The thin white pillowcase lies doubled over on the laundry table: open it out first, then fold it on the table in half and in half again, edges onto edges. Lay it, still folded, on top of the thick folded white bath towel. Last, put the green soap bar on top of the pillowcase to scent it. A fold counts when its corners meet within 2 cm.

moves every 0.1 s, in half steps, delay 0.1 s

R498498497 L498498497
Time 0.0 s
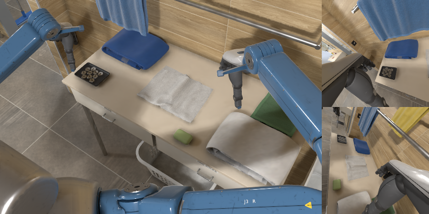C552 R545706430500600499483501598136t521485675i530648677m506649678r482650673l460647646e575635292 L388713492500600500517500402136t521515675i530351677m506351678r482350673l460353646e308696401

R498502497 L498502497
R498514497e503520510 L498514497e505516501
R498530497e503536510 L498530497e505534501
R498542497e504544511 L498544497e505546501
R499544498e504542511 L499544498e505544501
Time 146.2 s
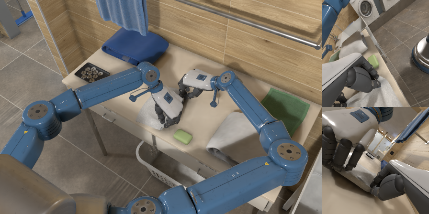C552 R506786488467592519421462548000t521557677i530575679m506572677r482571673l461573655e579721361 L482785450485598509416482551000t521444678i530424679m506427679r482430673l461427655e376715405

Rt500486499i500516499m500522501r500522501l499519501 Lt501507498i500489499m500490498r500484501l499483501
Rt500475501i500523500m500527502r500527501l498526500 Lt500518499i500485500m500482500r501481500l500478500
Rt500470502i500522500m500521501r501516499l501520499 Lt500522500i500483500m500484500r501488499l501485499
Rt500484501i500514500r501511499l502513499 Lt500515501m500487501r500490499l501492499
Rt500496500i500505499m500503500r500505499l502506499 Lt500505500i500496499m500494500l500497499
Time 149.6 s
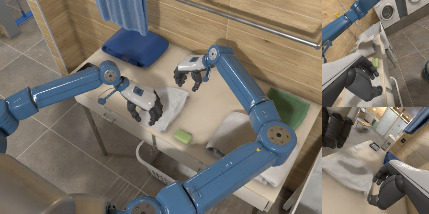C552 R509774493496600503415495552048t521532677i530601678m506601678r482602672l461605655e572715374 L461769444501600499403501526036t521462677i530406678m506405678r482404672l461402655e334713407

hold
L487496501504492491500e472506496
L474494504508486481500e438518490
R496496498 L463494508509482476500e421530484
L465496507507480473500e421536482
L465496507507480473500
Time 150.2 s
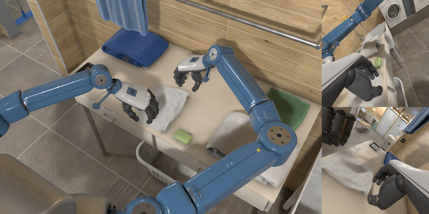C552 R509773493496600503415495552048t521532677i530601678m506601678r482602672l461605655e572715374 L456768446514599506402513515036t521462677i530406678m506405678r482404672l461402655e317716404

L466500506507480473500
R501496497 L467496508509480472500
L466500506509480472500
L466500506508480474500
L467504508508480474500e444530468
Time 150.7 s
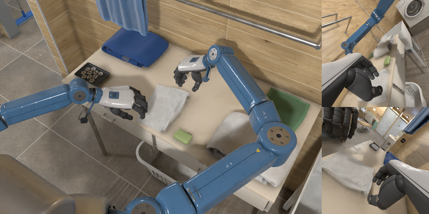C552 R510774493495600503415495552048t521532677i530601678m506601678r482602672l461605655e573715374 L448767449536591518407537499036t521462677i530406678m506405678r482404672l461402655e297726396

L471504510509478472500e451532469
L471506510509478472500
L473508509508480474500
L477508509508482474500
L481508507509482476500e488616456
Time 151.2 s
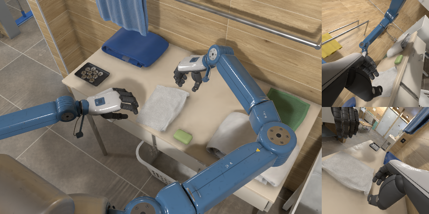C552 R509774493496600503415495552048t521532677i530601678m506601678r482602672l461605655e572715374 L442768453552578533421559485036t521462677i530406678m506405678r482404672l461402655e284741386

L482510509507482477500e497620453
L482508513507482477500e509622448
L483512515507482477500e517624443
L483512515509482476500e529624439
L483514515509482476500e539626433
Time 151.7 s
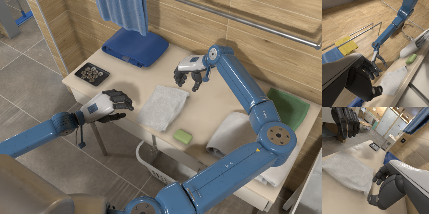C552 R509774493496600503415495552048t521532677i530601678m506601678r482602672l461605655e572715374 L437770457561563547438576478036t521462677i530406678m506405678r482404672l461402655e286773371

L481514516509480476500e552626427
L482514517509478476500e563624423
L482516517511478475500e577620419
L483516519510478473500e591614415
L483518519508476474500e602604413
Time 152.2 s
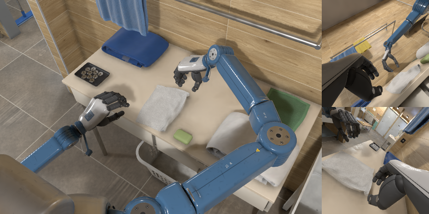C552 R509774493496600503415495552048t521532677i530601678m506601678r482602672l461605655e572715374 L433773463564545562461589476036t521462677i530406678m506405678r482404672l461402655e301803350

L484516516507478477500e599586424
L487512513508482481500e590566439
L492508510504488488500e564538462
Le533516485
hold
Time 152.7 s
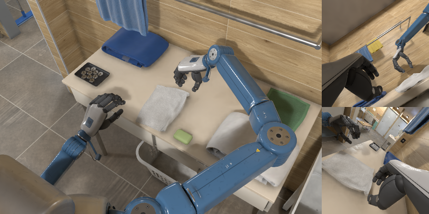C552 R510774493496600503415495552048t521532677i530601678m506601678r482602672l461605655e572715374 L430775467562531573480595477036t521462677i530406678m506405678r482404672l461402655e317816337

hold
hold
hold
hold
L501498497
hold
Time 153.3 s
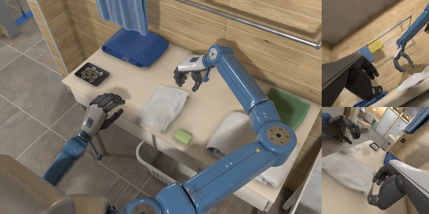C552 R509774493496600503415495552048t521532677i530601678m506601678r482602672l461605655e572715374 L430775467561531573480595477036t521462677i530406678m506405678r482404672l461402655e318817336

hold
hold
R477496488 L497500495508500493500
R456496477499498498500 L495504491513500487500
R438498467498498497500 L494506490519500484500e526514482
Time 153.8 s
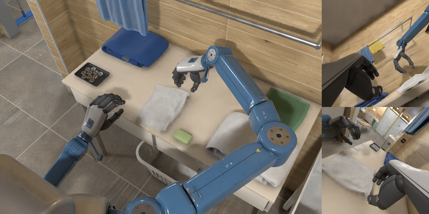C552 R505774491496600502414495551048t521532677i530601678m506601678r482602672l461605655e572715374 L430776466562525574484597481036t521462677i530406678m506406678r482404672l461402655e321819333

R431500462498498497500 L495504491524500481500
R428506457e499492503 L495508491524500478500
R430510453499498498500e496494505 L495508491524500478500
R432510452498498497500 L497508490524500478500
R431512450 L497508490524500478500
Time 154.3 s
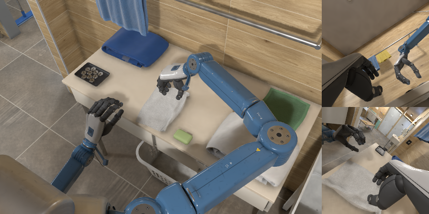C552 R487776480500600501414499550048t521532677i530601678m506601678r482602672l461605655e573714374 L428776464564495576503600504036t521462677i530406678m506406678r482404672l461402655e329823330

R431514450497498499500 L496506493524500478500
R437518454497496499500 L496506493524500481500
R454530467 L499506494520500483500
R473542481 L500502496519502484500
R489538493500500500500 L501500497513502487500
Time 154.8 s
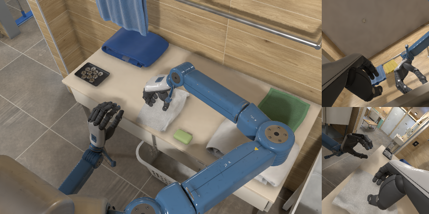C552 R473784470501600500413501549048t521532677i530601678m506601678r482602672l461605655e572716375 L427777462561468572521595525036t521462677i530406678m506406678r482404672l461402655e340822333

R496528498 L501500497509500492500
R498512497
hold
R498496497500500500500
hold
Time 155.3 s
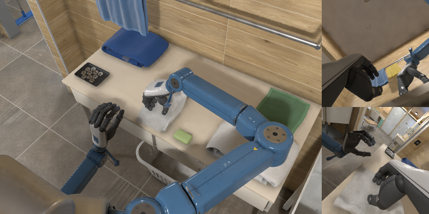C552 R473788470501600499413501549048t521532677i530601678m506601678r482602672l461605655e571717375 L427777462560463571524593529036t521462677i530406678m506406678r482404672l461402655e343822335

hold
R499498498
R499500498
hold
R498500497
hold
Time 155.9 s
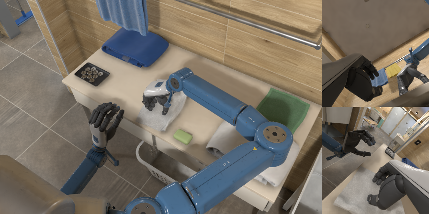C552 R473789470501600499413501549048t521532677i530601678m506601678r482602672l461605655e571717375 L427777462560463571524593529036t521462677i530406678m506406678r482404672l461402655e342822335

hold
hold
R493498488
R486498480
R484498477
R484498477
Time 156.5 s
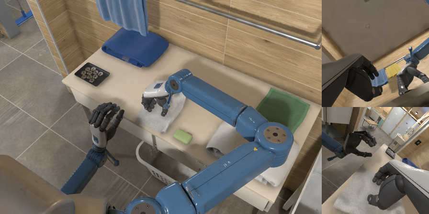C552 R471789468501600500413501549048t521532677i530601678m506601678r482602672l461605655e572717375 L427777462560463571524593529036t521462677i530406678m506406678r482404672l461402655e342822335

R483498475
R484498477
R491498485
hold
hold
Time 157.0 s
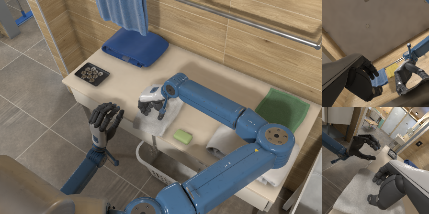C552 R468789463501600500413501549048t521532677i530601678m506601678r482602672l461605655e572717374 L427777462560463571524593529036t521462677i530406678m506406678r482404672l461402655e342822335

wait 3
R499498498
hold
hold
Rt500500499i501499501
R499500498
hold
hold
R500502496t500500501
hold
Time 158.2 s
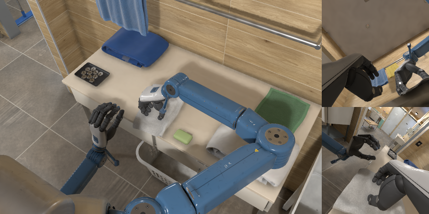C552 R468789463501600500413501549047t521532676i530601679m506601678r482602672l461605655e572717374 L427777462560463571524593529036t521462677i530406678m506406678r482404672l461402655e342822335

hold
Ri499500499
hold
R498502497
R494500490t500499500
R490500483
R486502480i500501500
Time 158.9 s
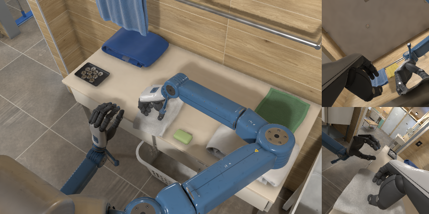C552 R467789462501600500413501549047t521532677i529601678m506601678r482602672l461605655e573717373 L427777462560463571524593529036t521462677i530406678m506406678r482404672l461402655e342822335

R486502480
R492500486t501500499i501501500
hold
hold
Ri500502500r500499500l500499500
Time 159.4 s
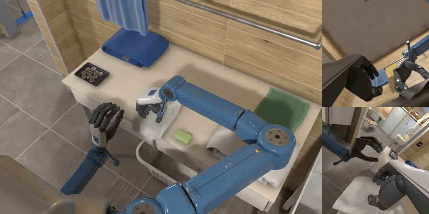C552 R466789460501600500413501549048t521532676i530601678m506601678r482602672l461605655e573717373 L427777462560463571524593529036t521462677i530406678m506406678r482404672l461402655e342822335

Rt501504500i500499500m500499500r500496500l500496500
Rt501508500i500497500m500498500r500495500l500495500
Rt501509499i500496500
Rm500497500r500497500l500498500
Ri500498500m500497500r500497500l500497500
Rt500499501m500498500
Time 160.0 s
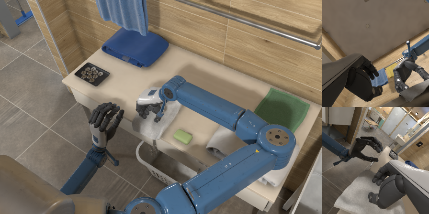C552 R465789459501600500413501549037t522540675i530598677m506598678r482596672l461599655e573717373 L427777462560463571524593529036t521462677i530406678m506406678r482404672l461402655e342822335

Rt499497501r500498500
Rm500499500r500498500l500498500
hold
hold
R498500513t500499500 L496490493491500508500t500501500i500499500m500499500r500499500l500499500
R498500527 L494484490480500517500t500504500i500495500m500495500r500496500l500495500
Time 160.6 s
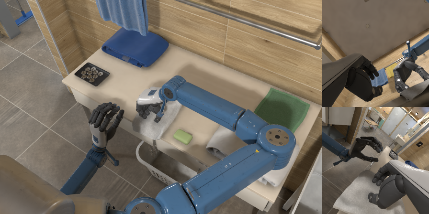C552 R465789461501600500413501549038t522538676i530597677m506596677r482593672l461596655e572718374 L428777462561466572522594526036t521462677i530405678m506405678r482404672l461402655e341822334

R497500534t500499500 L492480486475500520500r500495500
R496500537 L491480485473502521500t500503500
R499500538 L494478485472502524500
R498500536i500501500e480500528 L494480485472500524500
R498500536i500501501e480496528 L496480486472500524500
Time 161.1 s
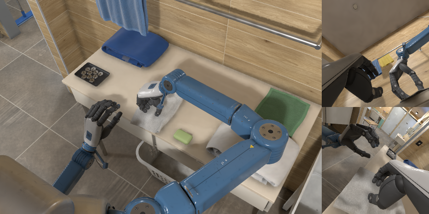C552 R465789471501600499413501549038t522536676i530597677m506596677r482593672l461596655e568718380 L427774459565500576501600500044t521466677i530401678m506401678r482399673l461397655e325823326

R499498533 L499480487475502524500
R498482520 L505478485483508526500
R501464506r500499500l500499500 L511478484491516528500
R514452508502502499500t500498501i500501500m500503501r500507500l500507500 L515482486496520528500
R530452515500504500500t500495501i500503500m500505501r500509500l500509500 L516484488497522525500
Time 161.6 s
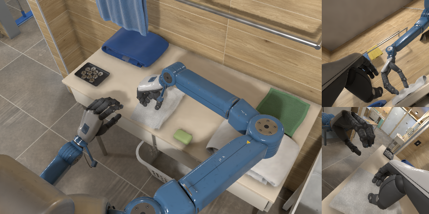C552 R467783476501600499413501549040t522536676i530598678m506597678r482594672l461597655e567716382 L430771456568527568475596487044t521466677i530401678m506401678r482399673l461397655e304811338

R544464523501504502500m500505500 L517486490497522523500
R554482528 L517486490497520523500
R558492531500504500500 L517488490497520523500
R556494532 L515488491496520521500
R552492529500502500500e498496504 L514490492496518521500
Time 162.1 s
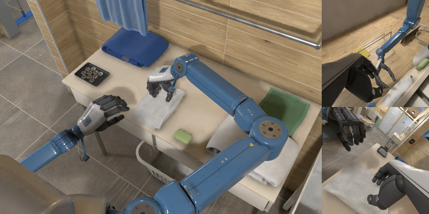C552 R481778484500600499414500552048t521532677i530601678m506601678r482602672l461604655e568716380 L436769453571543555454588491044t521466677i530401678m506401678r482399673l461397655e286785361

R551492528500502500500 L514490492496516521500
R548492525502504499500 L515490494496516521500
R544494523 L513492495496516521500
R544492523 L514492496497516518500
R537494520500502500500 L514492496497516518500
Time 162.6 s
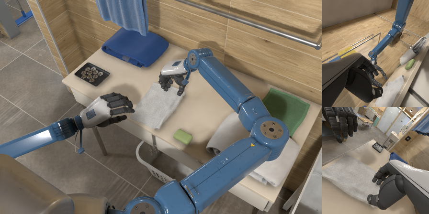C552 R494777492500600499415500553048t522532677i530601678m506602678r482602672l461604655e569716379 L440768451569557544438579496044t521466677i530401678m506401678r482399673l461397655e280754378

R527494514 L517494497496518521500
R523494512 L517494497496518521500
R516496507 L520496498495518524500e542356554
L522498498497518525500e556356551
Re495496508 L525498499497518525500e569354545
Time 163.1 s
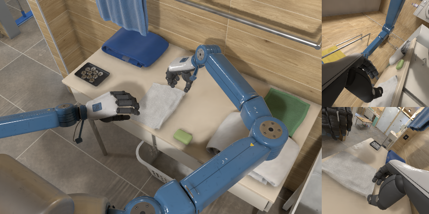C552 R500777495499600499416500554048t522532677i530601678m506602678r482602672l461604655e568716380 L446768451563571531424565506044t521466677i530401678m506401678r482399673l461397655e288718392

L526498501496520528500e587360541
L529500501495522531500e602362535
R498496497 L531504500496524533500e617372528
L533502501496522533500
L533502501495522531500
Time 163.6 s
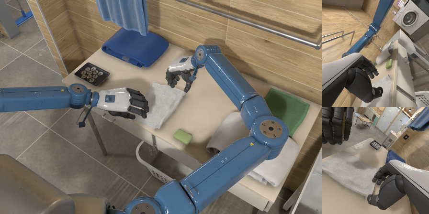C552 R500777495500600499416500554048t521532677i530601678m506602678r482602672l461604655e568715380 L454770451547587517412544521044t521466677i530401678m506401678r482399673l461397655e314684400

L533502501495522531500
L533502501497522530500e628454507
L535502500497522530500e616482507
L534504498497522530500e608506510
L534506498497522530500e604524510
